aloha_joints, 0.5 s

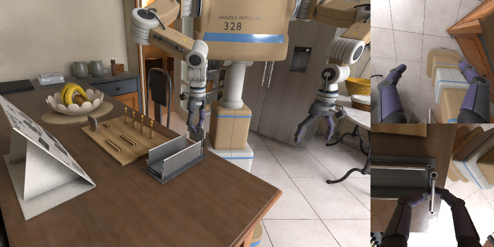R joints 70 32 -107 108 -67 -24 31, 281 -218 107, -1 2 -100, -68 73 2, 0, tips 0 -7 146, 0 7 146. L joints 80 20 -112 82 -64 -6 -110, 398 204 131, 0 0 -100, 13 -99 0, 113, tips 0 65 146, 0 -65 147. Torso joints 701. Base. Camera 1036 -315 481, -91 6 -42, 6 100 3
[1.404, 0.349, -1.949, 1.424, -1.115, -0.101, -1.923, 0.89, 0.000, 0.065, 0.146, 0.000, -0.065, 0.147, 1.221, 0.555, -1.873, 1.891, -1.171, -0.418, 0.538, 0.00, 0.000, -0.007, 0.146, 0.000, 0.007, 0.146, 0.701, 0.000, 0.000, 0.000]

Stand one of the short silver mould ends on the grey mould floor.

[1.404, 0.349, -1.949, 1.424, -1.115, -0.101, -1.923, 0.89, 0.000, 0.065, 0.146, 0.000, -0.064, 0.147, 1.201, 0.569, -1.879, 1.863, -1.136, -0.428, 0.488, 0.00, 0.000, 0.008, 0.138, 0.000, -0.015, 0.134, 0.701, 0.000, 0.000, 0.000]
